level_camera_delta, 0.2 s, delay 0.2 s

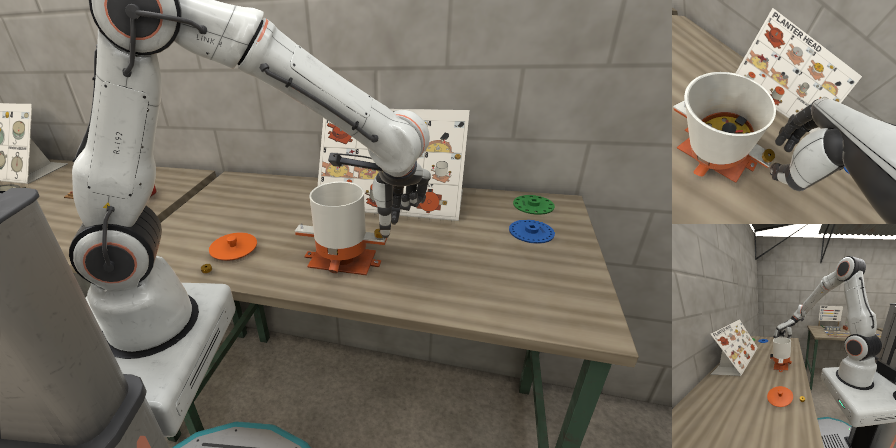R 80 504 828, -7 100 7, 25 -5 97, 33, tips 21 39 177, 34 94 178, 9 93 177, -14 57 93, -31 55 84. Base. Camera 627, -4 52 86, 100 7 0

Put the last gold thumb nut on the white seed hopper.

R500500500500500500560t500447499i490553499m500468433r500500500l500500500 B500500500
